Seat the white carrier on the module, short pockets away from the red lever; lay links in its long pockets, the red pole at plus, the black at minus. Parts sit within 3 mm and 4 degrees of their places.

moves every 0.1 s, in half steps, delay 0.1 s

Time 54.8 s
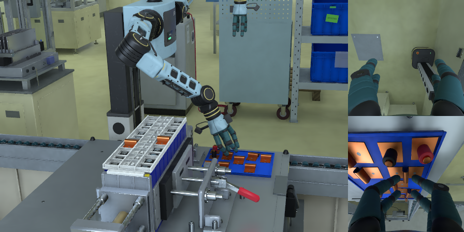C519 R547677654545588488525501597021t519481631i519519631m481518631r481481631e464581645 L576601835500600500475500403112t519566631i519434631m481434631r481566631e521551888

R498500502
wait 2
Rt500505500i500495500m500496500r500504500
hold
Rt500505500i500495500r500504500
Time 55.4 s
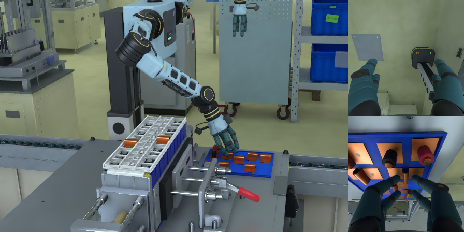C519 R547677654545588488525501597020t519482631i519518631m481518631r481482631e464581645 L576601835500600500475500403112t519566631i519434631m481434631r481566631e521551888

Rt500505500i500495500m500496500r500504500
Rt500505500i500495500m500496500r500504500
Rt500505500i500495500r500504500
Rt500499500i500500499m500496501r500504501
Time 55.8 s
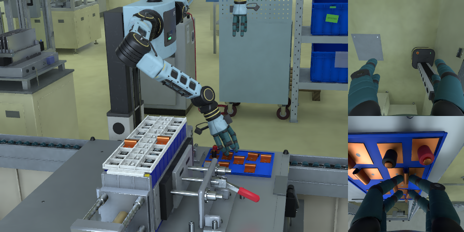C519 R547677654545588488525501597009t519488631i519513631m481513631r481487631e464581645 L576601835500600500475500403112t519566631i519434631m481434631r481566631e521551888

Rt500499499i500500499m500496500r500504500
Rm500496500r500505500
Rm500495500r500505500
Rm500495500r500505500
